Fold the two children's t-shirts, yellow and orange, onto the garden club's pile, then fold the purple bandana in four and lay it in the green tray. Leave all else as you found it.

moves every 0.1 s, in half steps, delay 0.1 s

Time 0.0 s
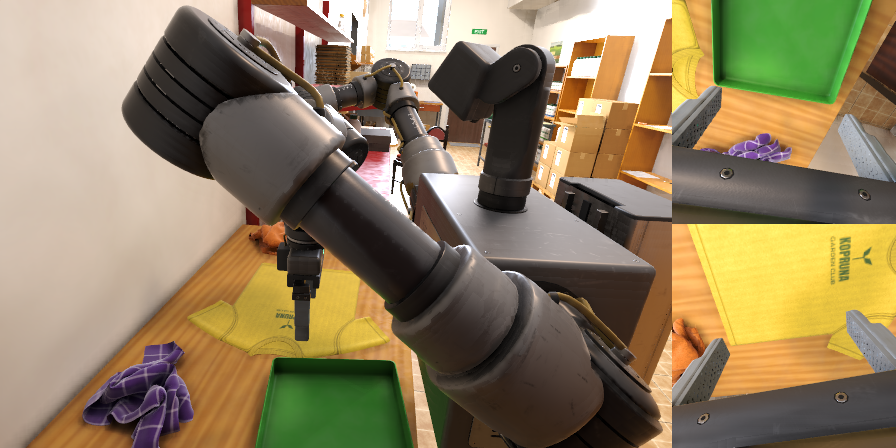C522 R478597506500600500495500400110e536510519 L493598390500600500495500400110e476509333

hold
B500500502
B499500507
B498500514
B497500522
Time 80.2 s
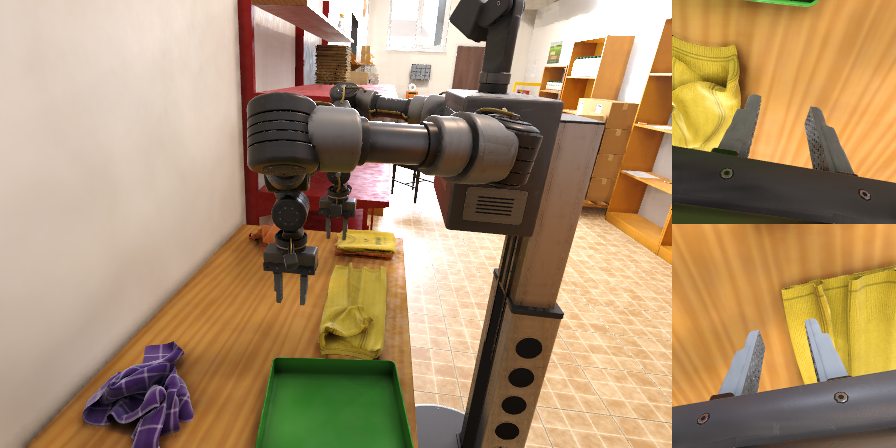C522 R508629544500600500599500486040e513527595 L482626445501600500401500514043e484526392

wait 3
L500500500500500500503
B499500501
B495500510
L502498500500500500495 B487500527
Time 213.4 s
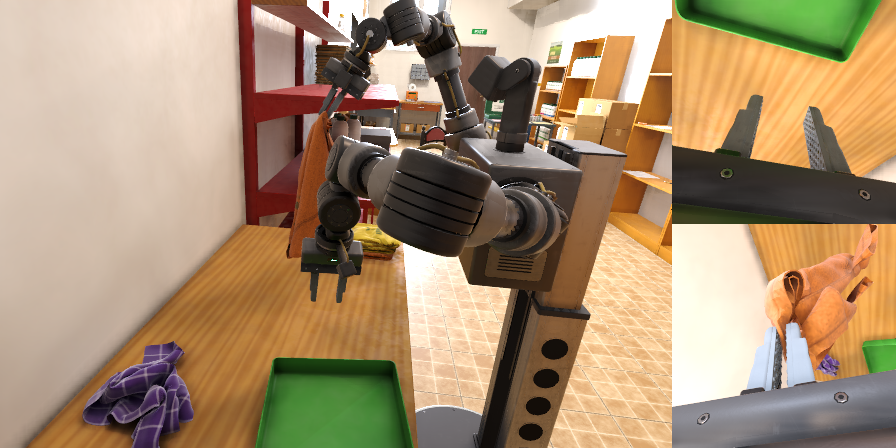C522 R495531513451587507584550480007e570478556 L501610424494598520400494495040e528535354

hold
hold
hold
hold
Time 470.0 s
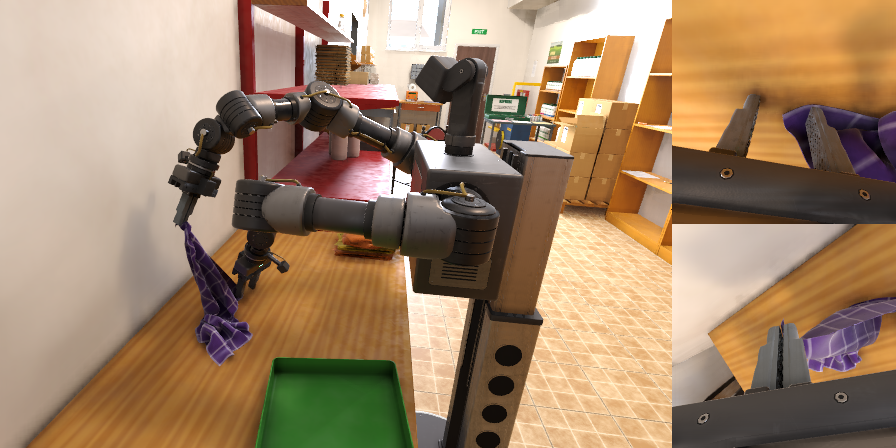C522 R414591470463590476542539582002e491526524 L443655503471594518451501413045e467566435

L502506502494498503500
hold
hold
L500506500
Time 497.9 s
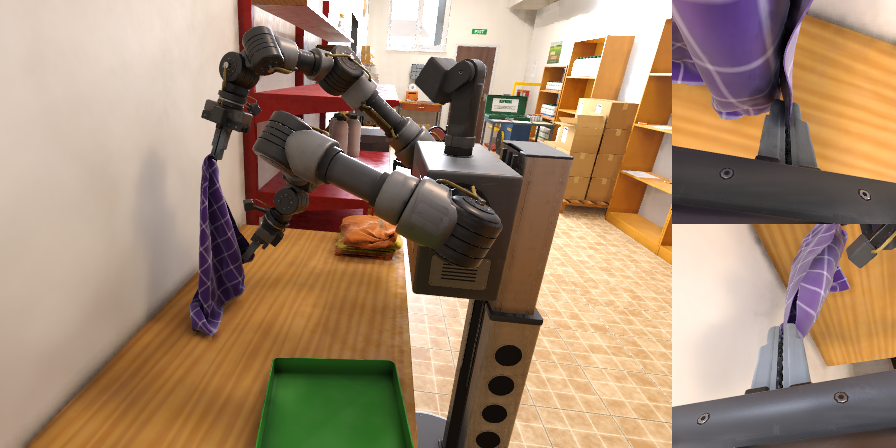C522 R429558501471595488589522460002e504504538 L445628504441581506508499600002e478538450

R494500513493534493500e498500488 L542476498499504482500
R496498515493534495500 L546474498499506482500
R496500517495534495500 L546470496499506480500
R497500519495534495500e501502490 L548466495499508478500
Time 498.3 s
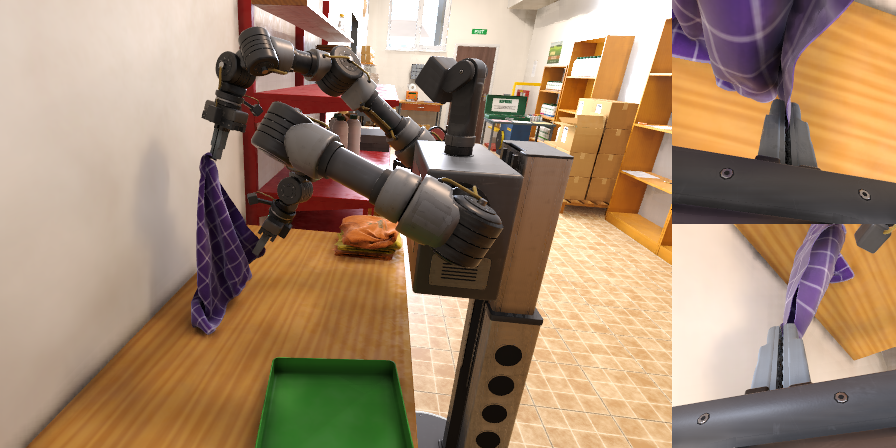C522 R428559504473596490578516440002e504504536 L453623503451587507511498599002e478533447

R497500521495534493500e503502492 L550460495501508478500
R497498523493536495500e502498498 L551458493501508478500
R499498522493536495500 L552454495501508478500
R499500522493534495500 L554452494499508478500
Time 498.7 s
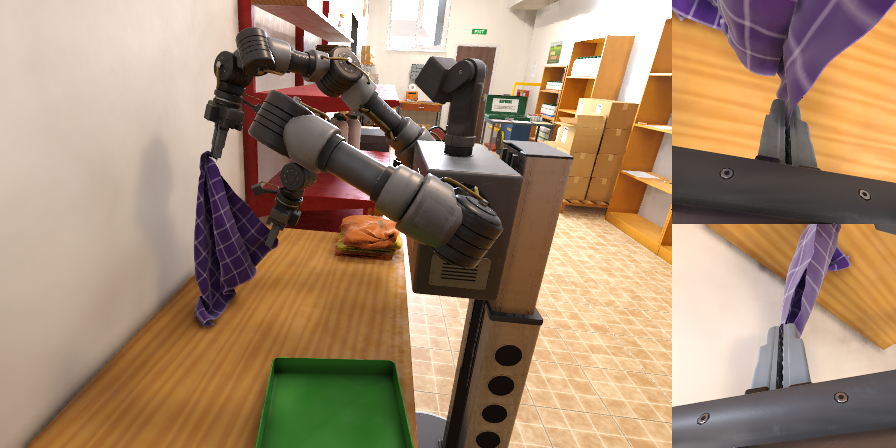C522 R427559508475597493562510423002e504505534 L462616502465593510516495599002e478527441

R499500520495534495500e502502498 L554450494499510478500
R501500520495534497500e502498500 L553450493501510478500
R503500520495534497500e505494505 L551446493501508478500
R505502520495534497500 L551442491499508480500e519456475
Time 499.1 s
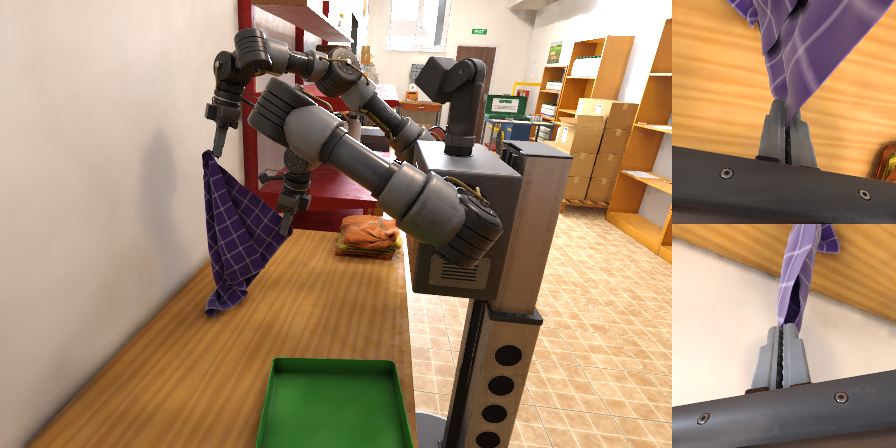C522 R426559512477597494543505410002e504505534 L473606501479597512521493598002e479522435

R505500522495532497500 L550440493499508482500e529444476
R507498521494530499500e504494516 L548438493499508482500e527448474
R507498519496528499500e506492517 L545436492501508482500e521462475
R506498517496526499500e504492514 L541434492502508484500
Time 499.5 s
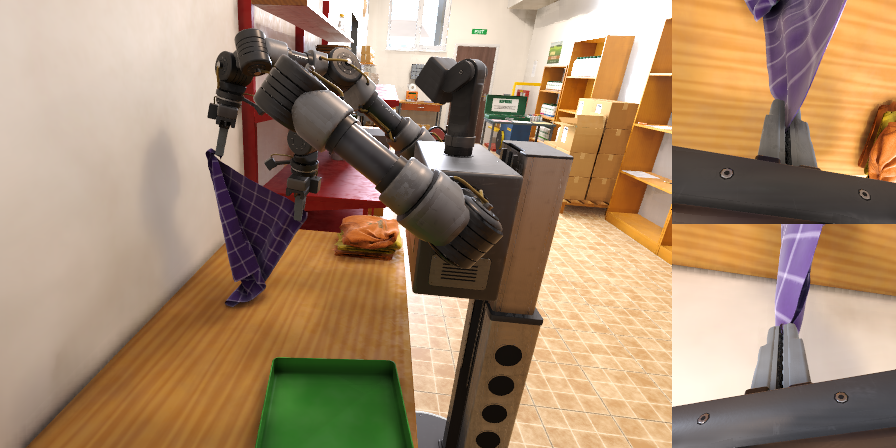C522 R427559516478597496522501403002e504505536 L482595500492599513525490596002e483513430

R506500517497524496500e505496509 L535434493502508486500
R508500517497524496500e507492509 L533434493500510488500
R509500519497522496500 L531432494500510488500
R511498519500520498500 L531432494503510490500
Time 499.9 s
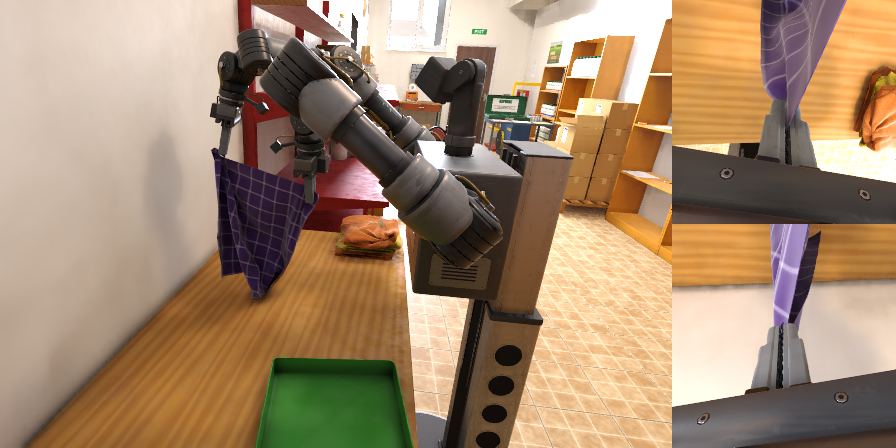C522 R429559519479598498505499400002e505503538 L490582498503599514529486595002e487507426

R511498519502518498500 L527432494503508492500
R508498515502516498500 L526432496503508492500
R508500513501514496500 L522438497501508494500
R508500513502510498500 L518446498501506496500
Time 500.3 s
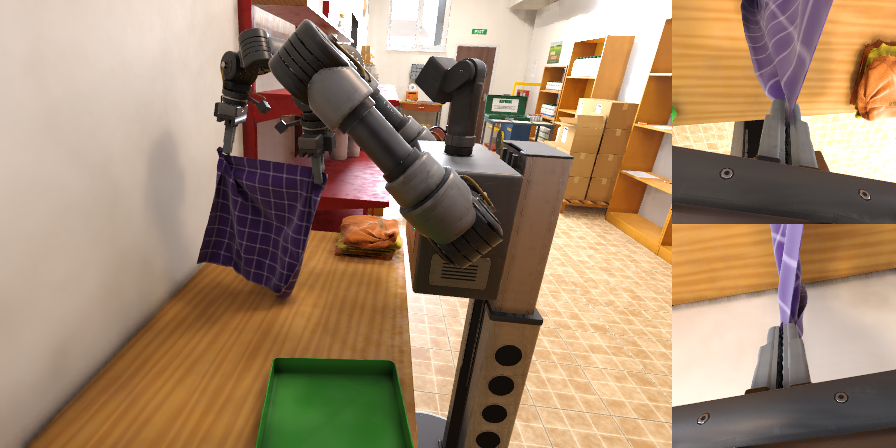C522 R431559523481598500493498400002e505502539 L495569497510598515534483592002e491501422

R505500509502506498500e508492497 L514460498502504498500
R503500508502504500500e510490499 L510472497
L506486497
hold
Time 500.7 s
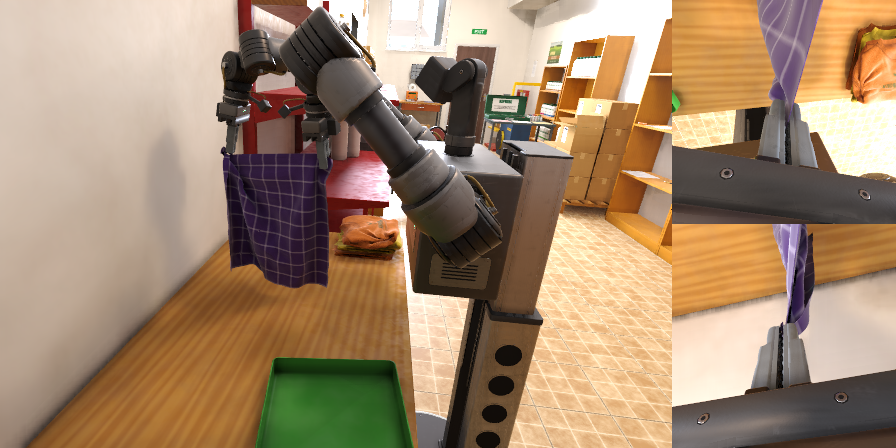C522 R432559525483599502487499401002e506501538 L498560497512598516536481591002e495497421

hold
hold
hold
hold
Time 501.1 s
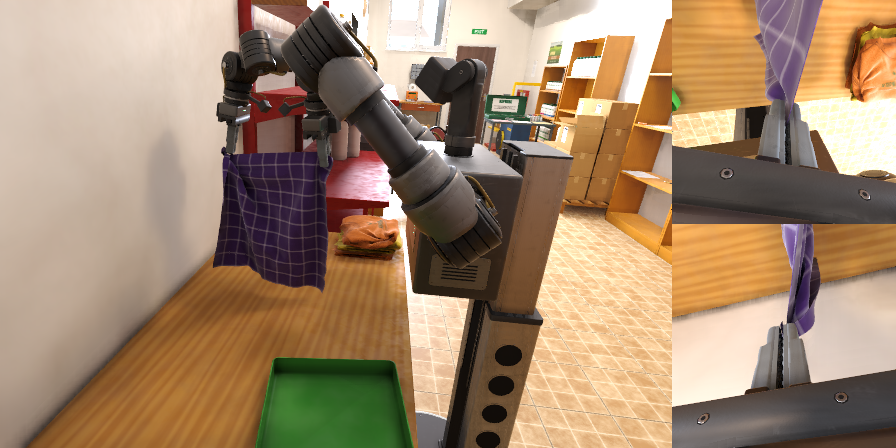C522 R432559525483599502487500401002e507501539 L498559497512598516536481591002e496496421

hold
hold
hold
hold
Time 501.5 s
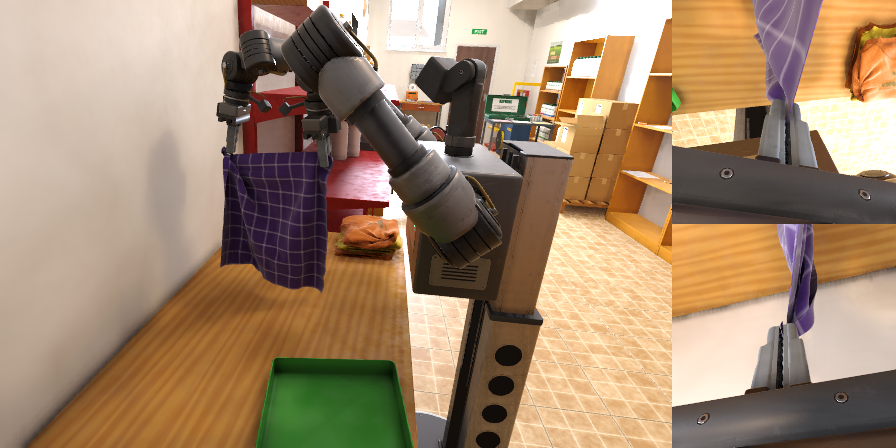C522 R432559525483599502487500401002e507501539 L498559497512598516536481591002e496496421

hold
hold
hold
hold
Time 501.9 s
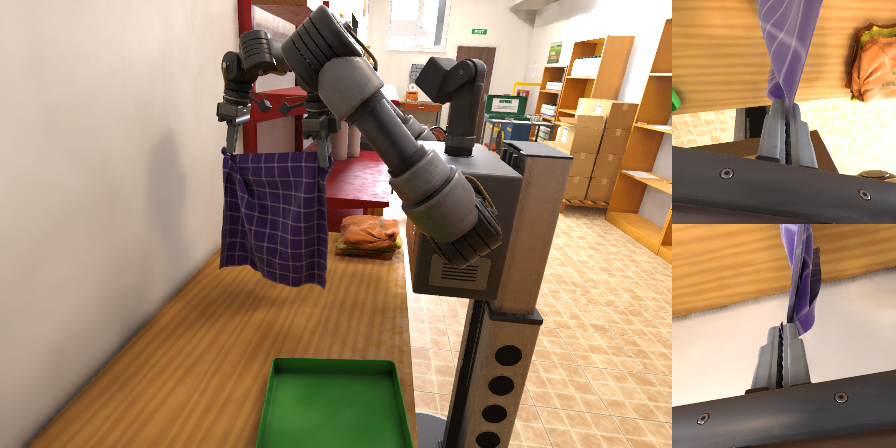C522 R432559525483599502487500401002e507501539 L498559497512598516536481591002e496497421

hold
hold
hold
hold
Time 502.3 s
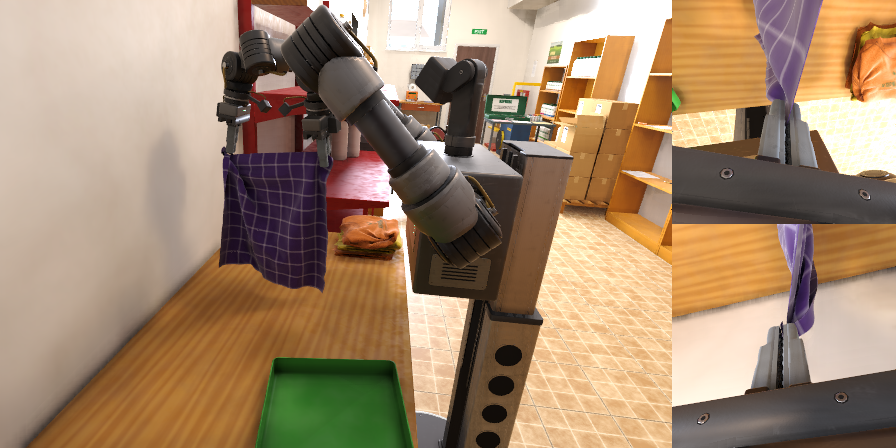C522 R432559525483599502487500401002e507501539 L498559497512598516536481591002e496497421

hold
hold
hold
hold
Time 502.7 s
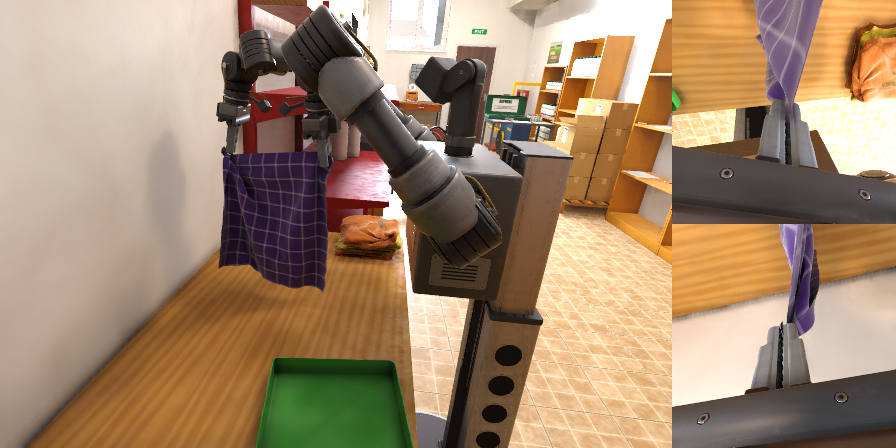C522 R432559525483599502487500401002e507501539 L498559497512598516536481591002e496497421

hold
hold
hold
hold
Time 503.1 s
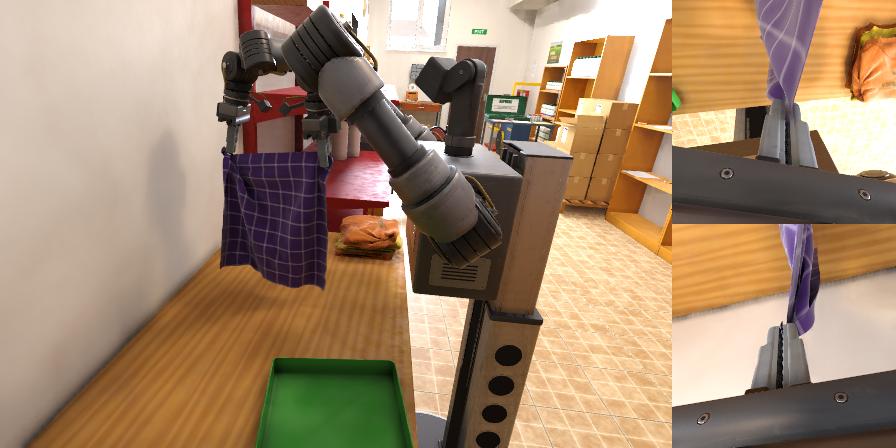C522 R432559525483599502487500401002e507501539 L498559497512598516536481591002e496497421

hold
hold
hold
hold
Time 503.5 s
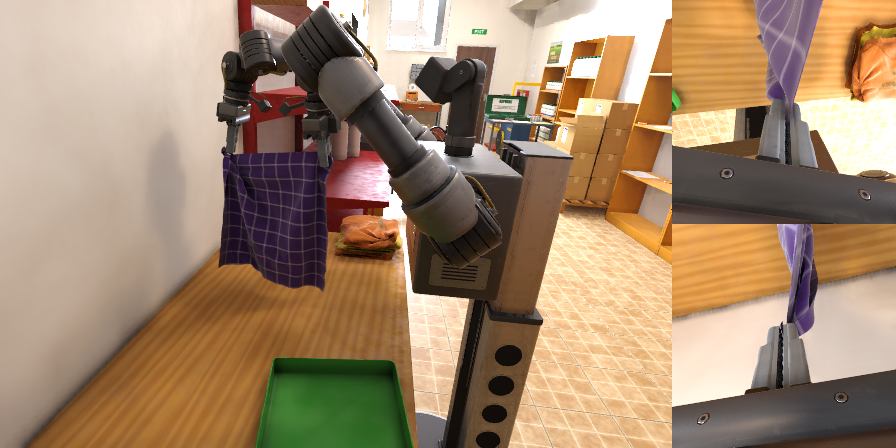C522 R432559525483599502487500401002e507501539 L498559497512598516536481591002e496497421

hold
hold
hold
hold
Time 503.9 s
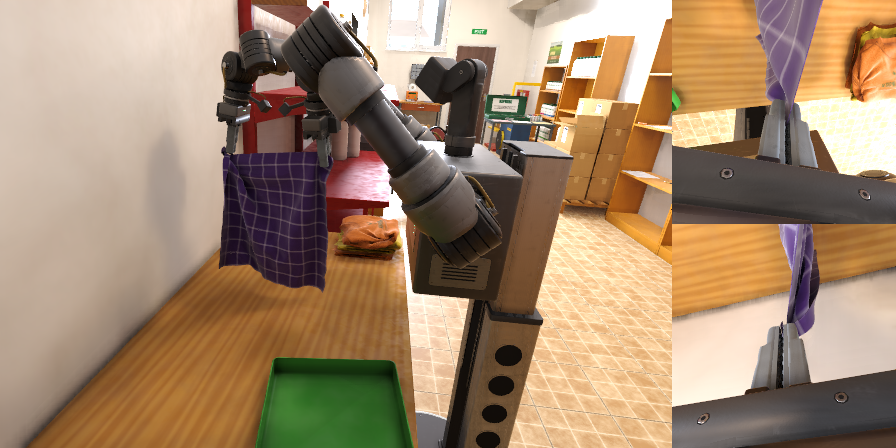C522 R432559525483599502487500401002e507501539 L498559497512598516536481591002e496497421

hold
hold
hold
hold
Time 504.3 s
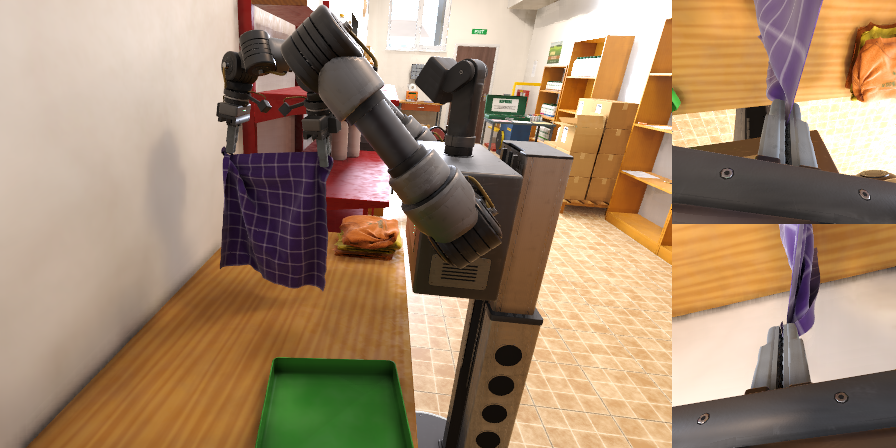C522 R432559525483599502487500401002e507501539 L498559497512598516536481591002e496497421

hold
hold
hold
hold
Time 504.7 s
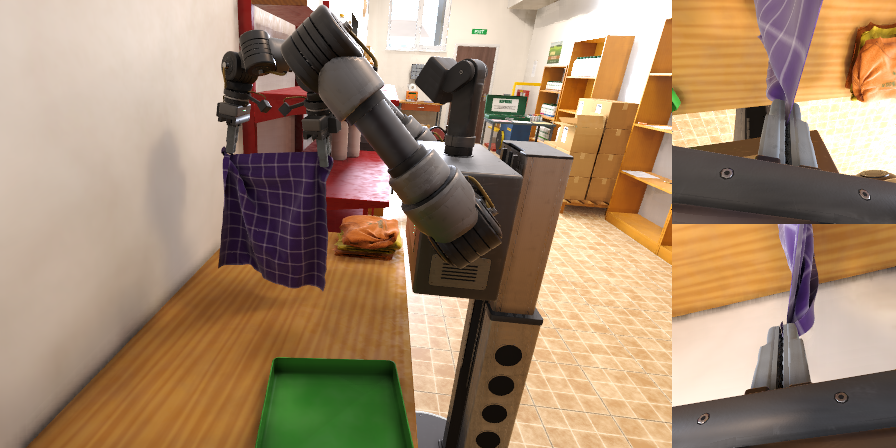C522 R432559525483599502487500401002e507501539 L498559497512598516536481591002e496497421

hold
hold
hold
hold
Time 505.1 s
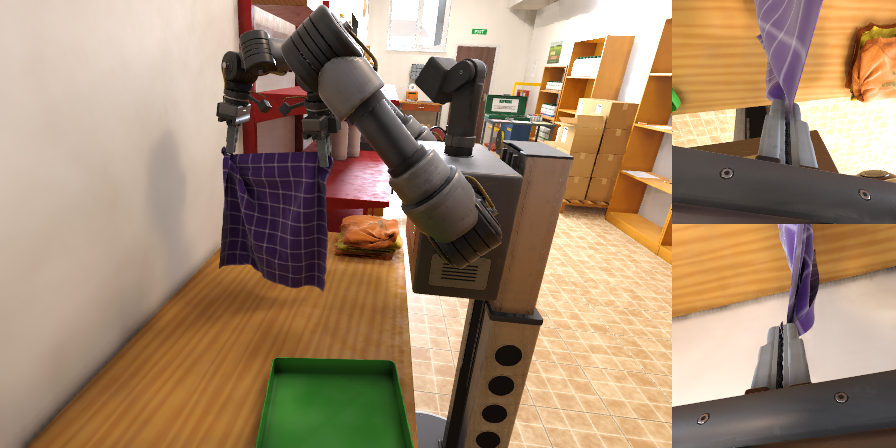C522 R432559525483599502487500401002e507501539 L498559497512598516536481591002e496497421

hold
hold
R500504500500504500500 L503506504
R502512500498510500500 L503512510500498500500
R501522496494518501500 L506522515500494498500
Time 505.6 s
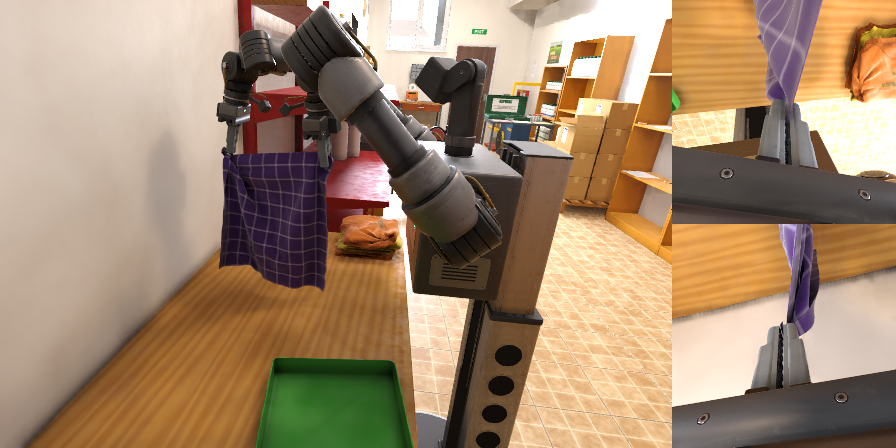C522 R433559524483599502485499401002e507501539 L498560497512598516536481591002e496497421

R499530492490520503500 L506530517500492498500
R496536482490516501500 L503536508498492498500
R492536473490510501500 L499536490498492498500
R488532459492504501500 L494532473496494501500
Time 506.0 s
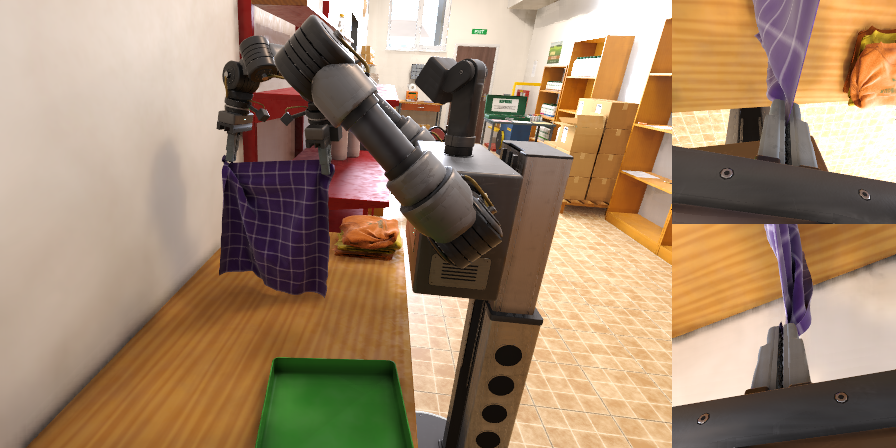C522 R432565522483598498474494404002e505504544 L499565499513598515532481593002e493500424

R485526452494502503500 L490528459496496501500
R485524450496500503500 L488526455496498501500
R485524452494500501500 L490526457496498501500
R486526456494500501500 L488526459496498501500
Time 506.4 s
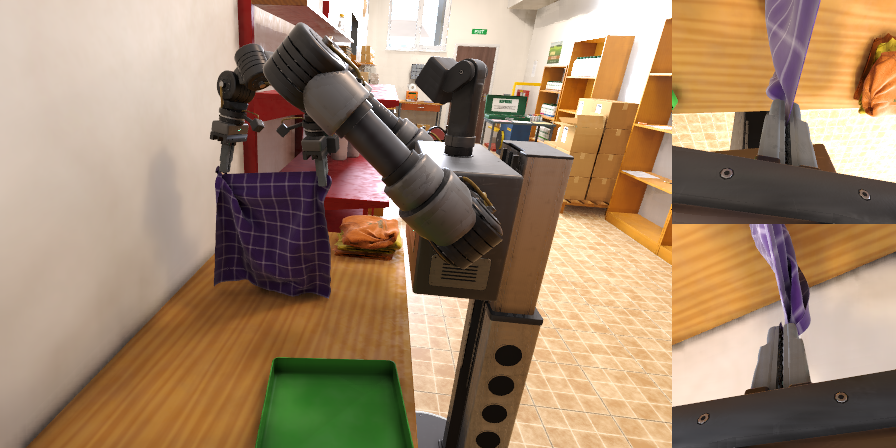C522 R430571513482598495473490404002e501508543 L497571492512598514529483594002e489503419

R488530457494500501500 L489528461494498501500
R488530459494500503500 L489530463
R488530457494498503500 L491532463496500501500
R488530459495498505500 L490530461496500501500e492510473
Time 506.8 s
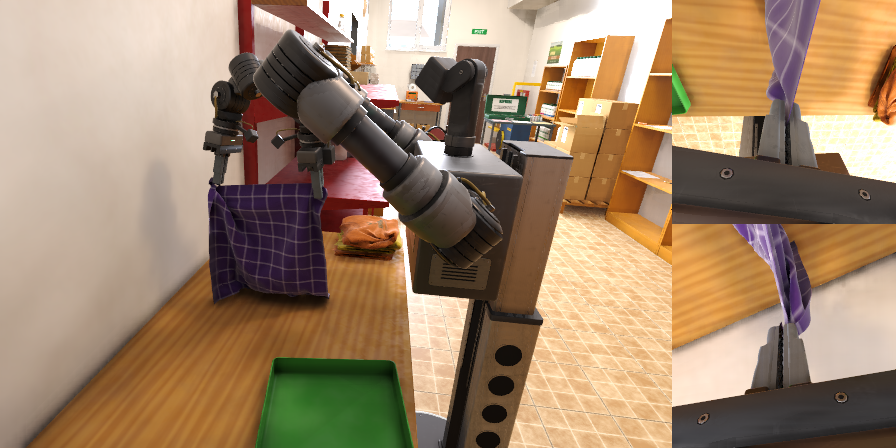C522 R427576505481598491473486405002e498512540 L495577484512599511528486595002e486506414

R488534459494498503500 L490530459494500501500
R488534459492498503500 L490528459
R486534460492498503500 L488530459496500503500
R486532460495498505500 L487532461496498503500
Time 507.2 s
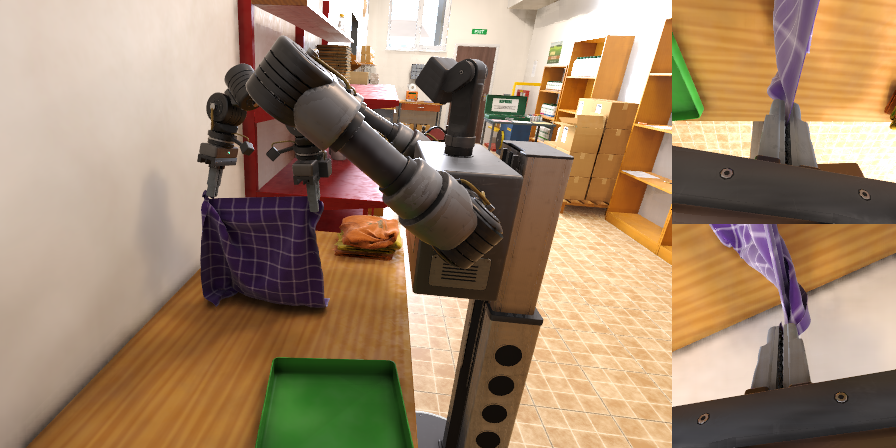C522 R425583497480597486475481405002e495517538 L493583476511599508528489595002e484508408

R488534459495498505500 L489534461496500503500
R488532459495498505500 L489532461496500503500
R488532459493498505500 L490532459494500503500
R486530460495498505500e482538486 L489530461e501502478
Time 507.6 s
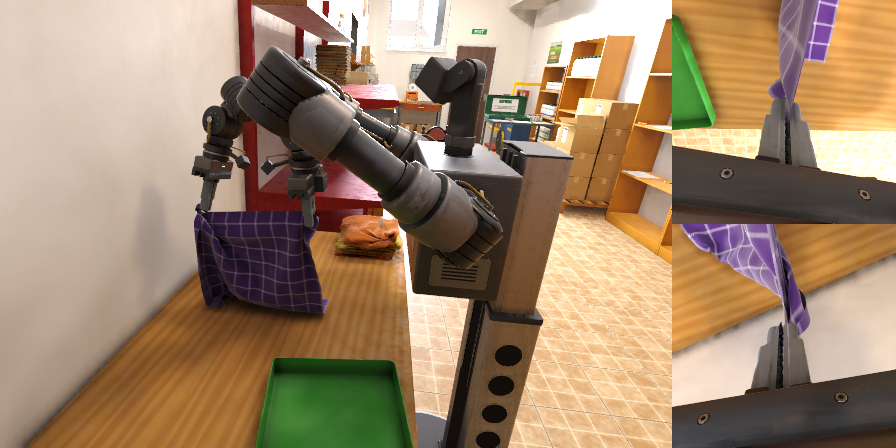C522 R423589489478596482477477405002e492523536 L490589469510599506528492596002e482512403

R487530461495498505500 L489530461496500501500e509492477
R487530461494498503500 L486530460496500501500e507496477
R489530461494498503500e488538484 L488530457496500503500
R490530459493496505500 L488532457494500503500
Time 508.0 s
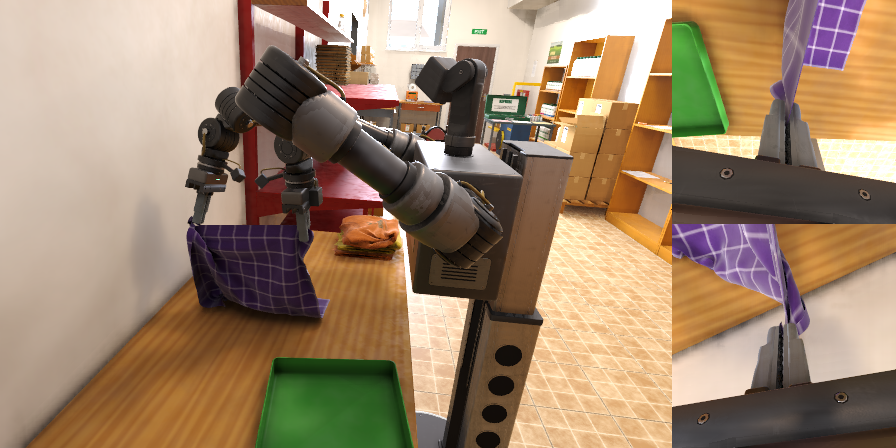C522 R420595481476595478479473406002e489529532 L488596461509600503528495596002e482512398

R488532457493498505500 L486532460
R488530457495498505500 L486534460494500503500
R488532455495498505500e492538471 L488532459
R490530455495496505500e492540473 L490532457494500503500
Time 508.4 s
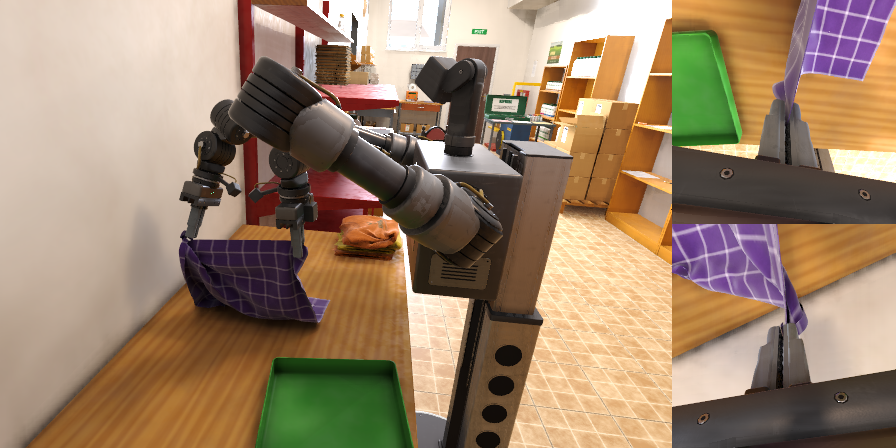C522 R418602473474593474481469407002e487536528 L485602453507600500528498596002e481515393

R488530457493498505500e490544475 L490530457
R488530459493498505500 L488530459494500503500
R489530461495498505500 L489530461
R491526463495498505500 L489526465496500503500
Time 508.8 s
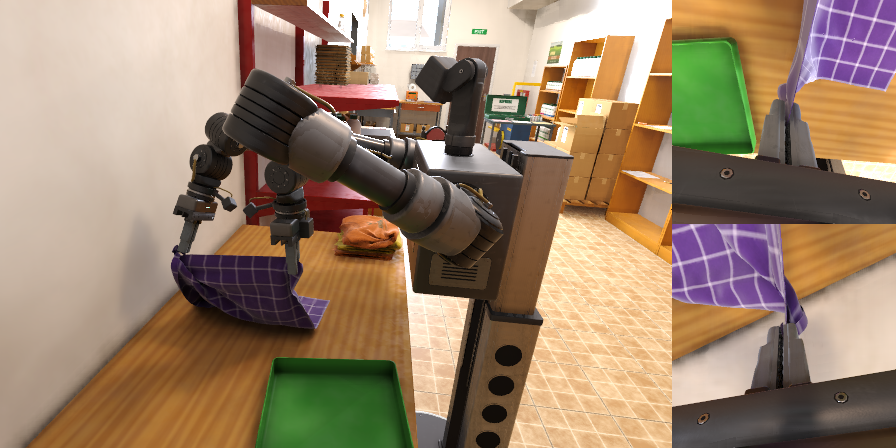C522 R416608464472591470484464408002e485544523 L483608445506600497528501596002e480519388

R492520469495498505500 L491522467496500503500
R493516477 L494518475e503502492
R494512487 L496512486e506494499
R497506494498500502500 L497504494498500500500
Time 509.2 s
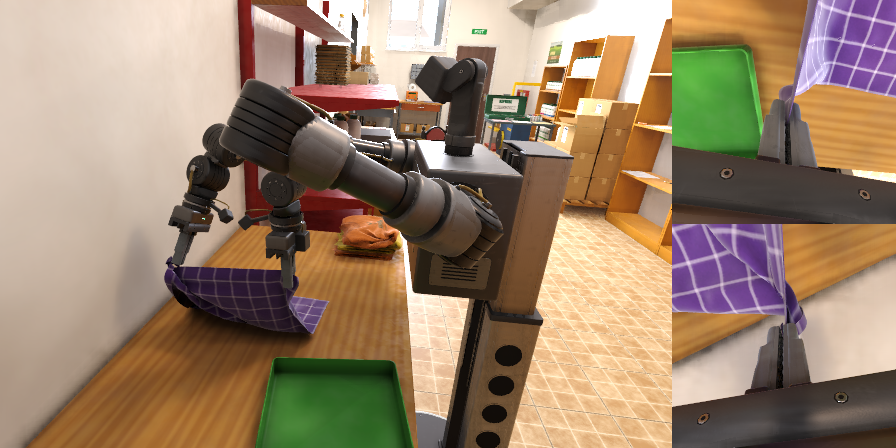C522 R414612459470590467486462409002e485548518 L481613439505600495528503596002e479522385

R500502498
hold
hold
hold
hold
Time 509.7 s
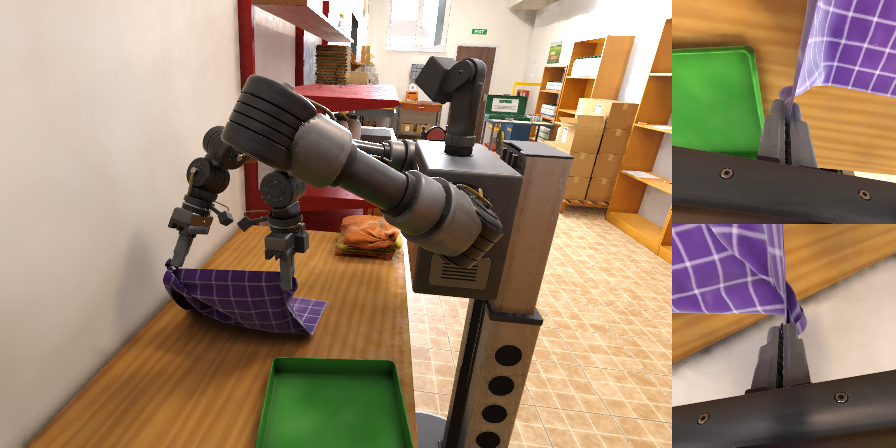C522 R414612458470589466486461409002e485549518 L481613438505600494528504596002e480521385

R500490502 L502492502
R501480506 L503480504502500500500
R501464510500498500500 L503466508504500499500
R504454512 L506454511504500499500
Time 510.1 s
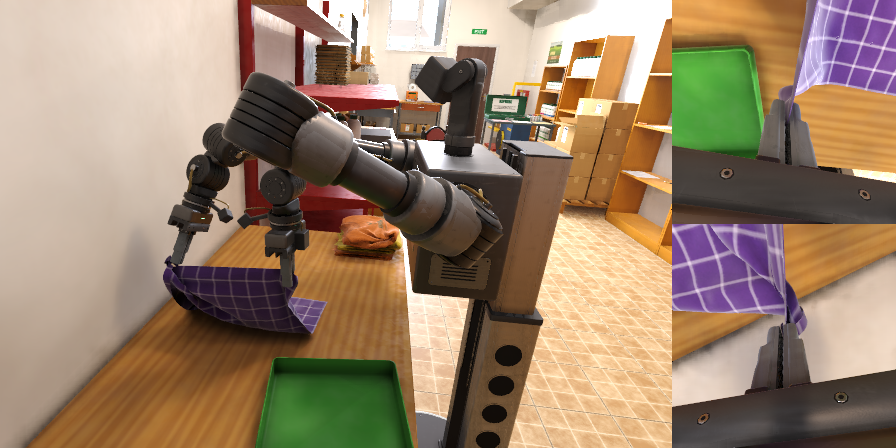C522 R414610459470589466486461409002e485548519 L481611439505600495528503596002e481520384

R506444513 L508446513504500499500
R508440515 L508440515506500499500
R508440517 L508438517506500499500
R508438515502498500500 L508436517506500499500
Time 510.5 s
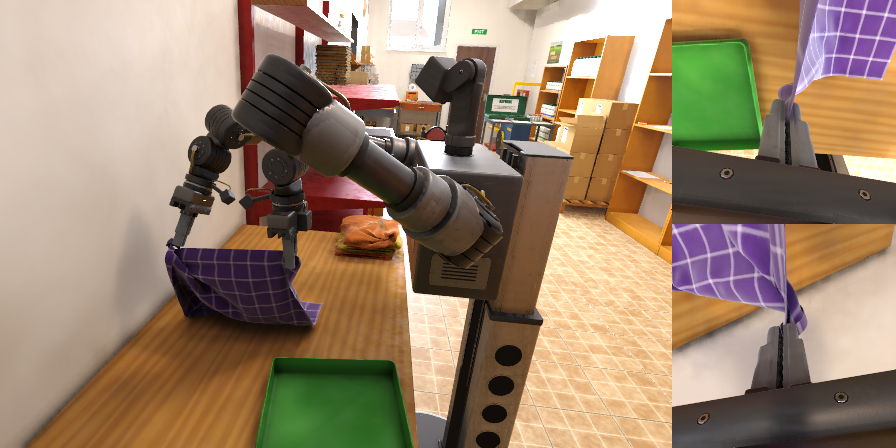C522 R415599461470589466487461409002e486542520 L482600441505600499528500596002e485515383

R508438515 L508438515504500499500e530464496
R510438515 L508440513504500499500e532464496
R510436517500500502500 L510438513504500499500
R511436519 L510436515504500499500
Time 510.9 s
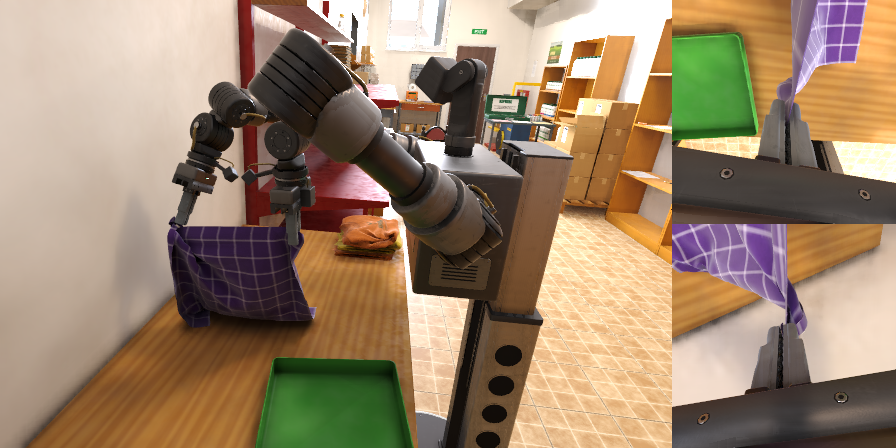C522 R417587464470589467488462408002e489534521 L484588444505600502528496596002e490508382

R510438517500498502500 L510436515504500497500e533464501
R510438515 L512438514e543454504
R508438515502500502500 L512438512502500498500e543456506
R510438515e524460485 L510440513502500500500e535466507
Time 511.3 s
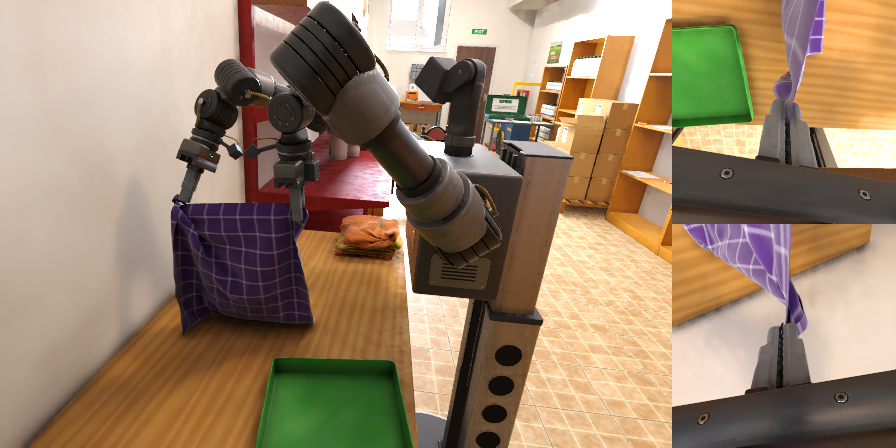C522 R419575468470589467489462408002e491527522 L486575447507600504528494596002e497501382

R510444513502500502500e523460491 L510444513504500497500e527474506
R508452511e520464497 L510452511
R505468509502500502500e514474500 L507464507
R503478508 L503476506
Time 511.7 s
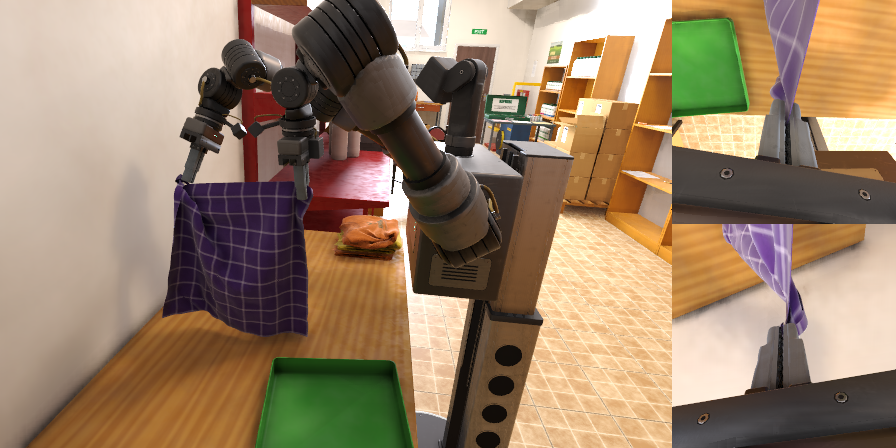C522 R421564470469589468489463408002e496520521 L488565449508600506528492596002e503495383

R503488504 L503486504
hold
hold
hold
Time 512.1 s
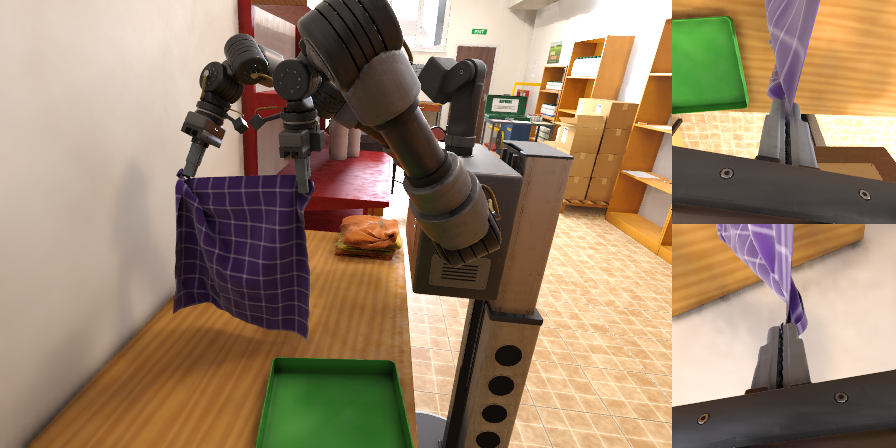C522 R421562471468590469489464407002e497517520 L488562450508600506528492596002e505493384

hold
L500500500
hold
hold
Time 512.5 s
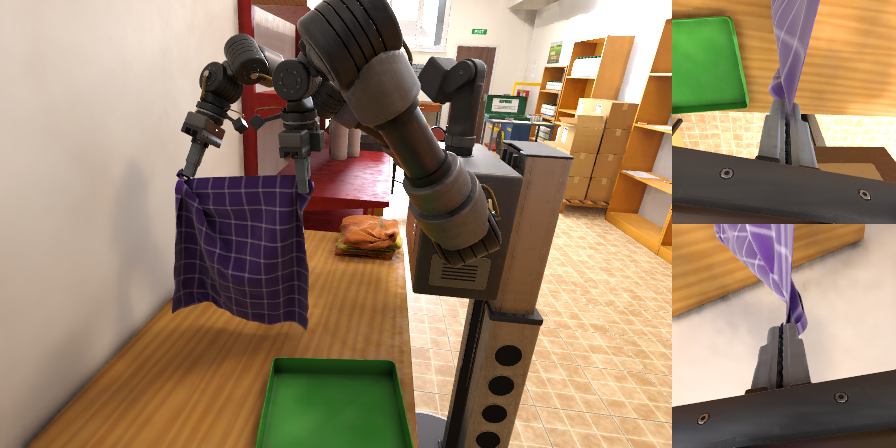C522 R421562471469590469489464407002e497517520 L488563450508600506528492596002e505493384

hold
hold
hold
hold
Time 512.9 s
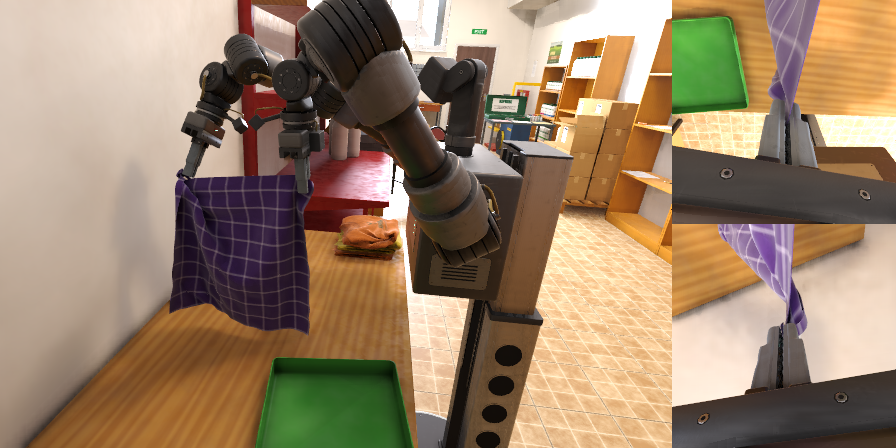C522 R421562471469590469489464407002e497517520 L488563450508600506528492596002e505493384

hold
hold
hold
hold
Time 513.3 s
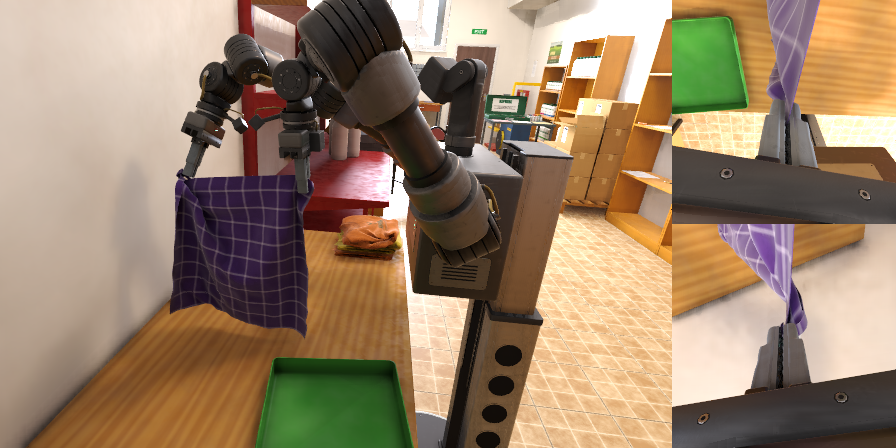C522 R421562471469590469489464407002e497517520 L488563450508600506528492596002e505493384

hold
hold
hold
hold
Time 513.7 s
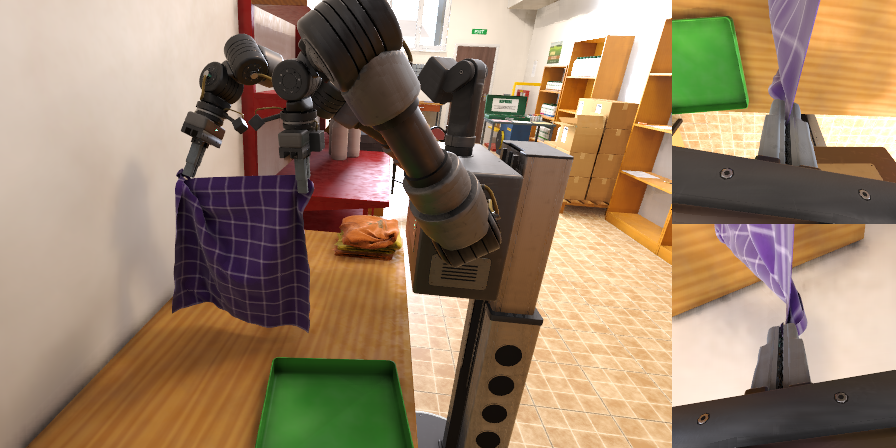C522 R421562471469590469489464407002e497517520 L488563450508600506528492596002e505493384

hold
hold
hold
hold
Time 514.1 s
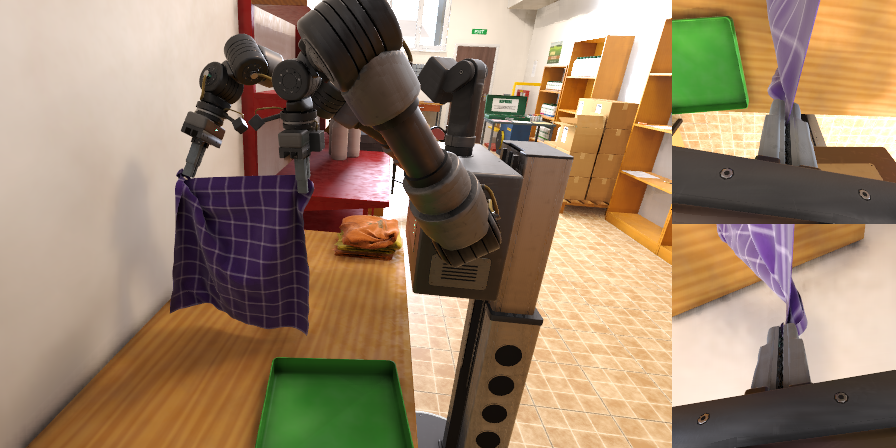C522 R421562471469590469489464407002e497517520 L488563450508600506528492596002e505493384

hold
hold
hold
R501504504502500500500 L503504504
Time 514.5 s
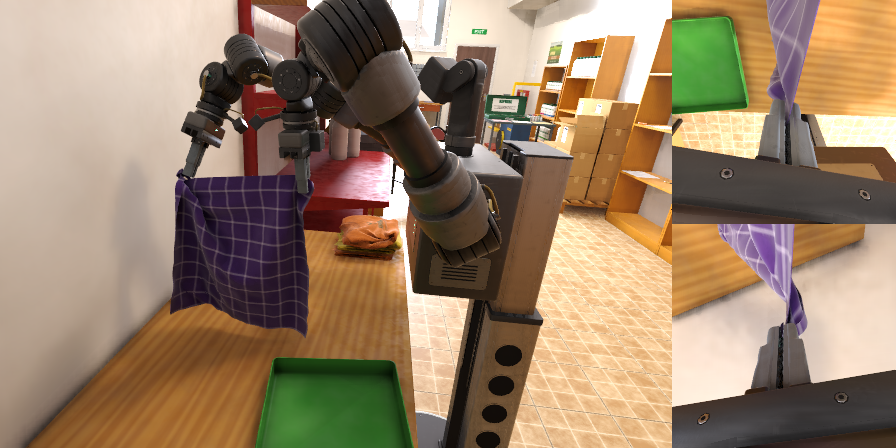C522 R421562471469590469489464407002e497517520 L488563450508600506528492596002e505493384

R505508509504500497500 L505508509502500500500
R511516519508502497500 L509516519504500499500
R514522526509502495500 L514522524506500499500
R517528532511504494500e499492524 L516528530506500499500
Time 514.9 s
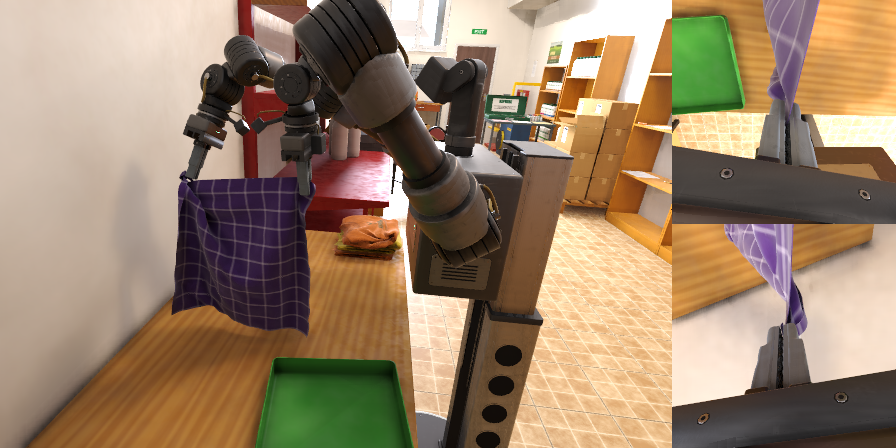C522 R423564473470591472488467406002e497517521 L489565452508599508528490596002e504494384

R519532534513504494500e500490526 L519530532506500499500
R519530534511502494500 L519530534506500499500
R519530532509502495500 L521528533506500499500
R517530534509502495500 L519530536506498499500
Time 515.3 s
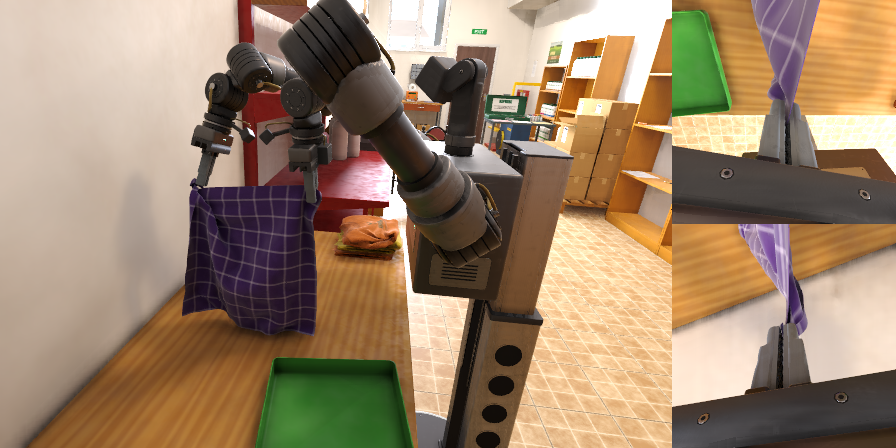C522 R426570479473594479485475404002e496516526 L492571458509599511528487595002e499497386

R517532534509504495500 L517530536508498497500
R517530532509504495500e499498524 L515530534
R519530532509502495500e503492524 L517528532506500497500
R519528532507502495500 L519528534506500497500
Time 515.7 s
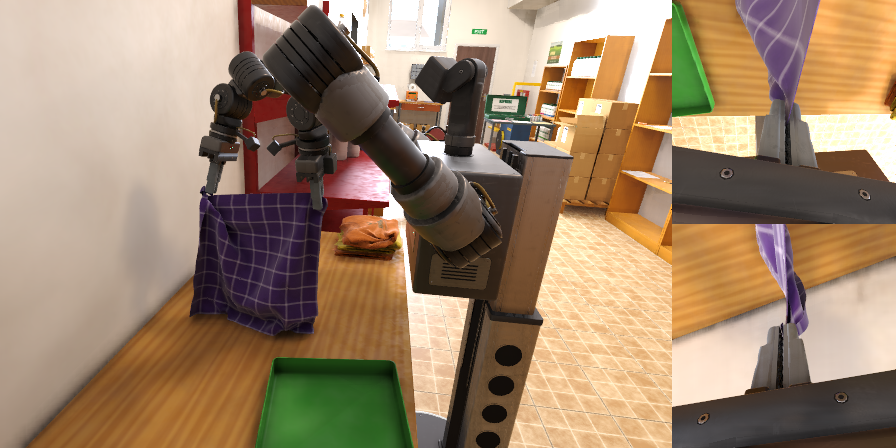C522 R429577486476596486482482403002e495517532 L495577465510598515527483595002e494501389

R519528534507502495500 L519526536508500497500
R517528534507502495500 L519528536505498495500
R515528536508502497500 L517528536505498495500
R515528534506502497500 L515530534506498497500
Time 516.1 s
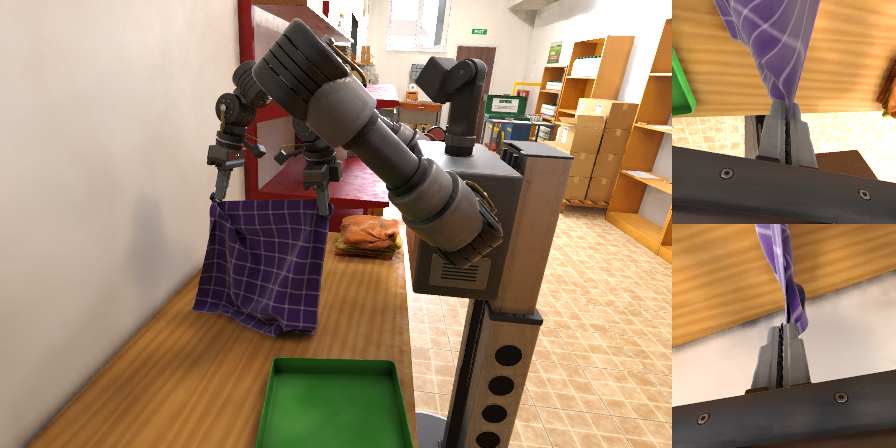C522 R433582492479597491481487403002e495517537 L499582472512597519526479594002e489504394

R515530534506502497500 L515530536506500497500
R515530532505502495500e501500522 L515528536506500497500
R513530535506502497500e505492522 L515528536506500497500
R511528535506500497500e503496524 L513530537506500497500
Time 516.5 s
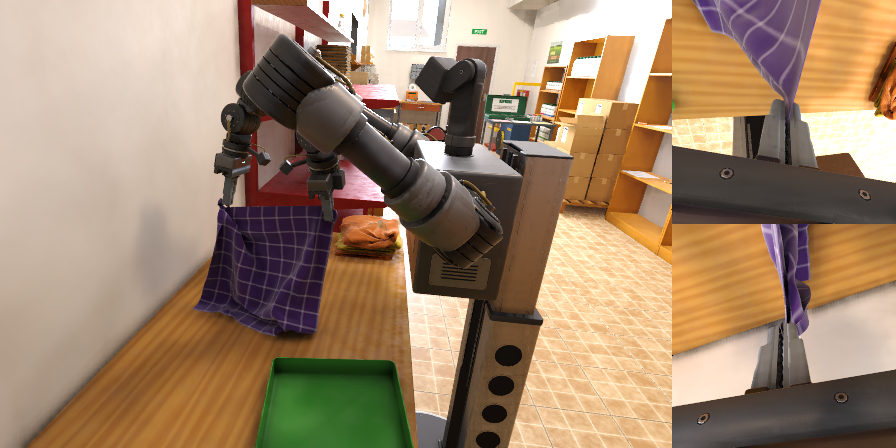C522 R435588499481598495479491403002e494518543 L502588479514597522525475594002e485508400

R511528537506500497500e500504526 L513530537506500497500
R511530537 L513530537508500497500
R513530537504500497500 L513530537508500497500e486518530
R513528535504502497500 L513528537506498497500e486518532
